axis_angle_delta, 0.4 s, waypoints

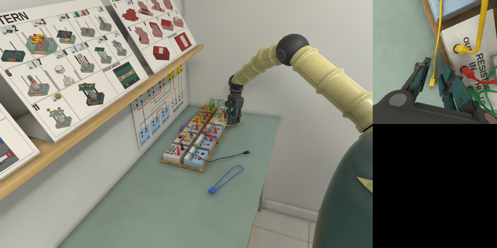R 917 -422 868, 0 4 -100, 98 -20 0, 28. Base. Camera 14 616 1647, 69 -52 -51, -63 -77 -6

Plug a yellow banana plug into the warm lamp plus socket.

position: 0.1 -1.9 -0.3; rotation: 0.00 0.00 1.00 4.6; gripper: 2.2
base: 0.0 0.0 0.0
